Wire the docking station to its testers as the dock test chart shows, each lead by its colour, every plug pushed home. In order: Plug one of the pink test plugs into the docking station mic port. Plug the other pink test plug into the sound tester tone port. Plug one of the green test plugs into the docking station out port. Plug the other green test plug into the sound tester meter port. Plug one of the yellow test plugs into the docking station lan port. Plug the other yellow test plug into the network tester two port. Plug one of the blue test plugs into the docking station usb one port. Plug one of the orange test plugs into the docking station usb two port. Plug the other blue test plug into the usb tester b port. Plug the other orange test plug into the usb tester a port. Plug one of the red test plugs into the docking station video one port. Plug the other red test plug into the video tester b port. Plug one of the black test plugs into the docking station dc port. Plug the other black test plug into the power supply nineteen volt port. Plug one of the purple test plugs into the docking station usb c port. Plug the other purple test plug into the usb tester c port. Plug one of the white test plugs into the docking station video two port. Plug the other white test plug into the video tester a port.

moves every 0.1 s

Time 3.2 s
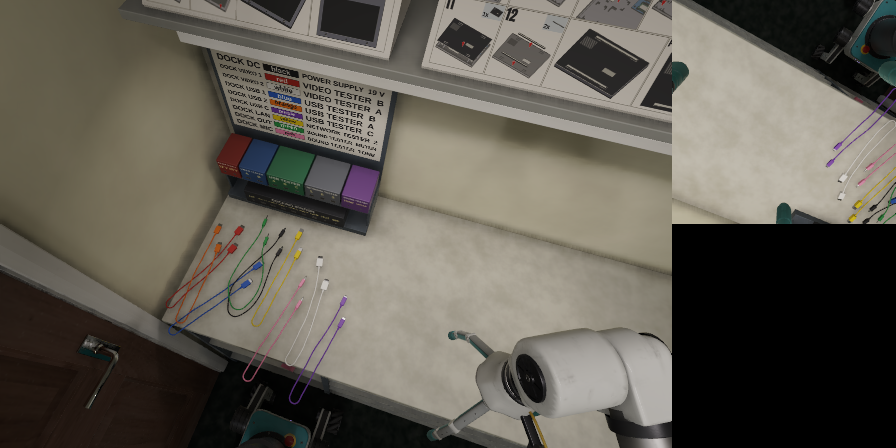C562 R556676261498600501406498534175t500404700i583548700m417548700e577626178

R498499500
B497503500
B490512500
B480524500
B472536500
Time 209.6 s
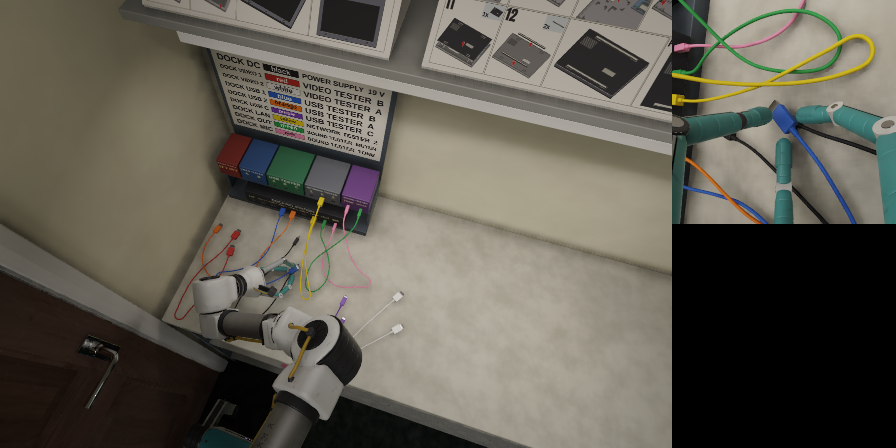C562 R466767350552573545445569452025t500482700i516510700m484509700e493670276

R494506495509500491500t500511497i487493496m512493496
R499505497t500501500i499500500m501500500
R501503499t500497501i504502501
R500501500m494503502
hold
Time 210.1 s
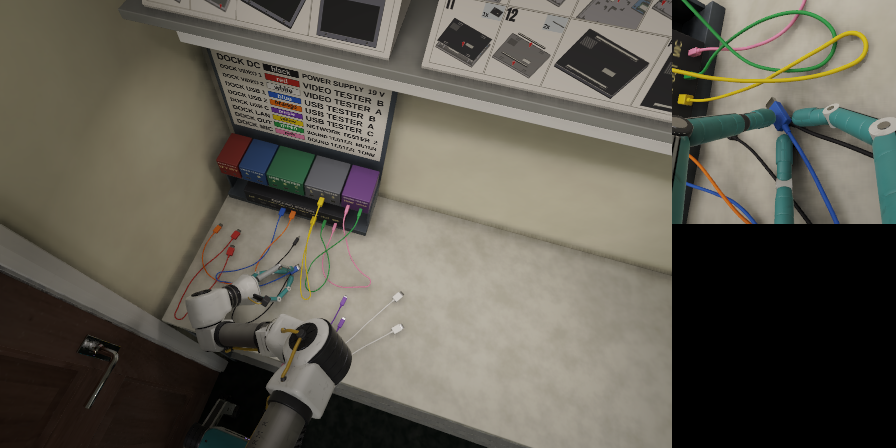C562 R465769349559562552453578459017t500485699i513508699m487508699e490675276

hold
hold
R496499499500503500500t500503500i498499500m502499500
R494499499500505499500t500505500i496498500m504498500
R494499499t500505500
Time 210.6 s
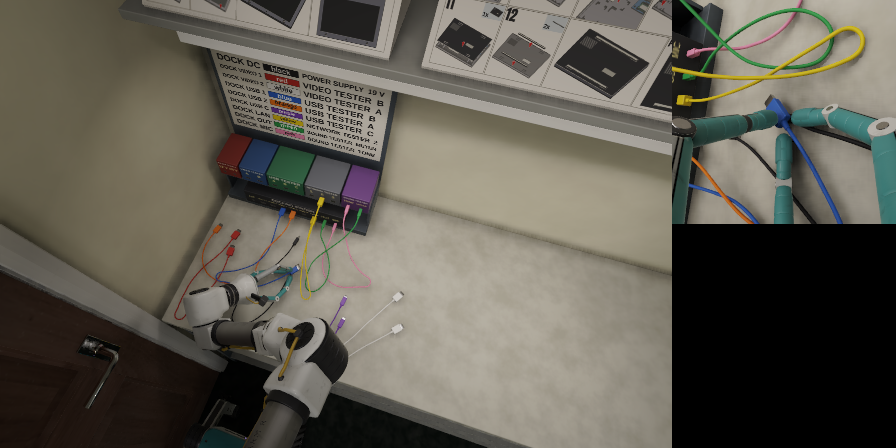C562 R464769349560562550452578461015t500487699i512507699m488507699e488676277

Rt500505500i496498500m504498500
R498498499500501500500t500505500i496498500m504498500
Rt500505500i496498500m504498500
R499499499t500505500i496498500m504498500
R499499499t500499500i496497500m504498500
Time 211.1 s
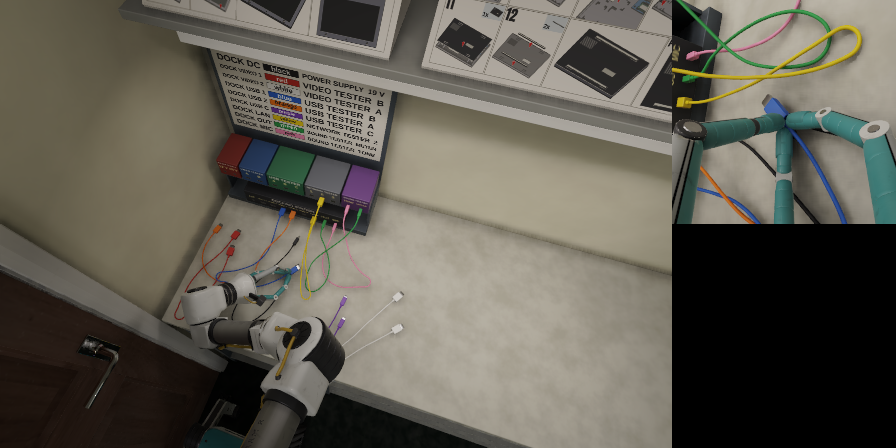C562 R464769349561562549451578462003t500494700i507505700m493504700e487677277

R499497499t500499500i496497500m505497500
R500495500i495497500
R500491500i494497499m506497499
R500489500i493497499m507497499
R499486500t500504499i494498498m506498498
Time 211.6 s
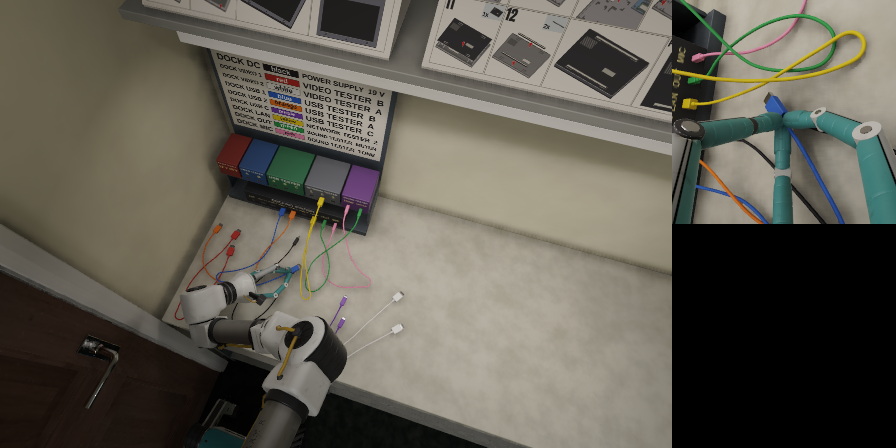C562 R464767349561562549451578462001t500492700i506502701m494502701e488676277

R498484501t500507498i489495496m510496496
R494481503501497499500i489495495
R490478505501493499500t500506498
R486473509502489499500t500506498
R485468514502487499500
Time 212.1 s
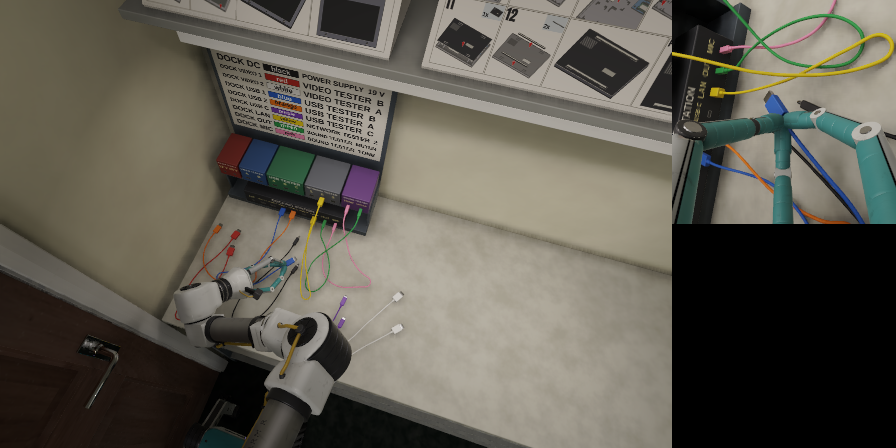C562 R460757352557561555455579459000t500494700i505502701m495502701e490671278

R486462522502484498500e509470501
R488458529503482498500e509465501
R492455535503480498500
R495455538503480498500e520472492
R501458542503480498500e525484487
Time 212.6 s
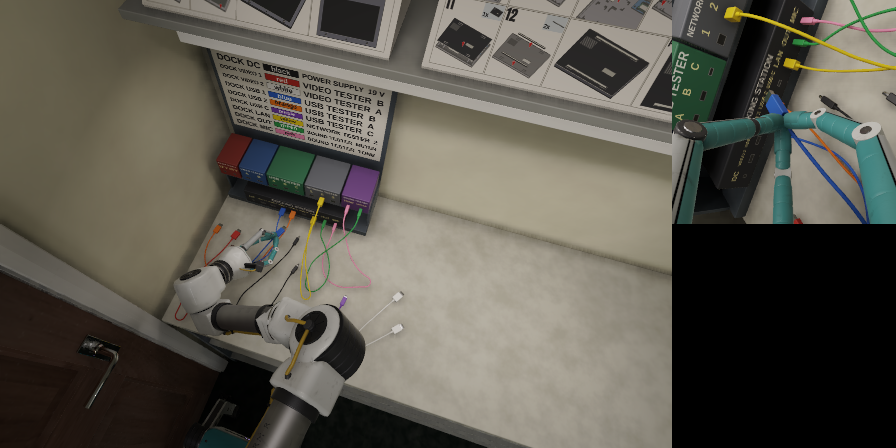C562 R456741365543557569468582452000t500494700i505502701m495502701e495656277

R504464545503480498500
R509474543503482498500
R510485538503485498500
R509495530502490499500
R506501524
